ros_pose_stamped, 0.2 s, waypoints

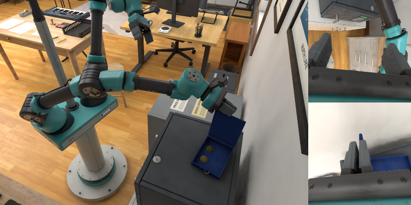R 897 136 206, 94 6 -34, 6 -100 1, 4. L 412 232 321, 67 -39 -64, 2 -84 54, 94. Camera 982 -473 754, -43 59 -68, 81 59 0
right_pose: {position: {x: 0.8972, y: 0.1363, z: 0.2062}, orientation: {x: -0.819, y: -0.031, z: -0.573, w: 0.013}}
right_gripper: {position: 0.0041}
left_pose: {position: {x: 0.4123, y: 0.2319, z: 0.3208}, orientation: {x: 0.898, y: 0.110, z: 0.339, w: 0.258}}
left_gripper: {position: 0.0940}

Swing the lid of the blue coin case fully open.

right_pose: {position: {x: 0.8961, y: 0.1597, z: 0.2054}, orientation: {x: -0.818, y: -0.098, z: -0.566, w: -0.015}}
right_gripper: {position: 0.0011}
